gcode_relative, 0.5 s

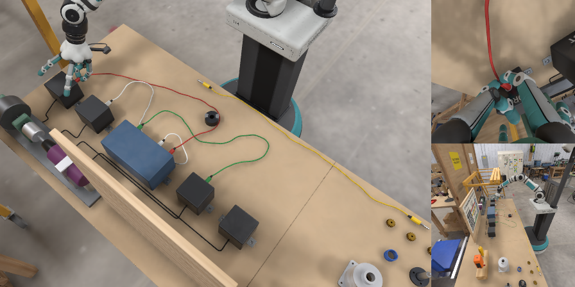R 689 -363 50, 36 0 -93, 93 -1 36, 158, tips 0 28 99, 10 -11 146, 69 96 129, -69 95 130, -8 -11 145. Base. Camera 1000 504 1008, -38 -29 -88, -63 78 1

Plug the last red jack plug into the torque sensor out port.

G91 G1 X-18.2 Y-0.7 Z-6.1
M100 (base) 0.4 0.0 0.0
